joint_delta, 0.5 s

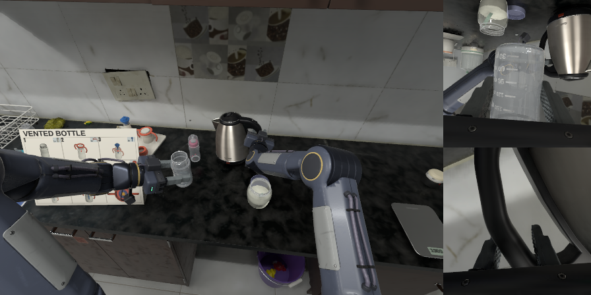R joints -12 70 0 69 25 -44 -22, 795 -65 158, 99 -4 -15, 8 97 25, 35. L joints 8 16 -17 120 -105 -56 41, 464 183 240, 53 -76 -38, 82 57 0, 56. Torso joints 578. Base. Head 7 43. Camera 58 11 737, 72 9 -69, 12 -99 0

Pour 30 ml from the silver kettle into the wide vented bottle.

R517517485505435488522466 L500501500499500500500490 B500500500
